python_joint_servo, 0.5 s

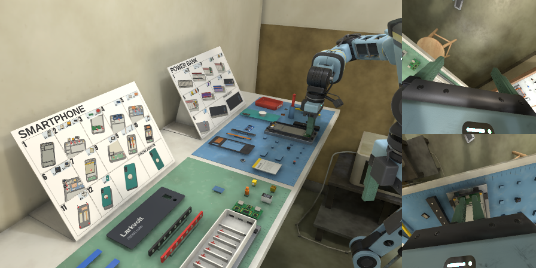R joints 75 72 -78 137 -113 82 -94, 310 -296 862, 0 1 -100, 36 93 1, 15. L joints 124 93 -90 138 -80 100 -119, 290 389 1041, 0 0 -100, -25 97 0, 110. Torso joints 454. Base. Camera 529 855 1418, 16 -87 -46, -98 -17 0
right.servo_j([1.316, 1.260, -1.362, 2.389, -1.978, 1.439, -1.638])
right.gripper.move(0.015)
left.servo_j([2.166, 1.625, -1.567, 2.414, -1.401, 1.739, -2.081])
left.gripper.move(0.110)
torso.move(0.454)
base.move(0.000, 0.000, 0.000)

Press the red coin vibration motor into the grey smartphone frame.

right.servo_j([1.402, 1.033, -1.377, 2.344, -1.950, 1.559, -1.488])
right.gripper.move(0.019)
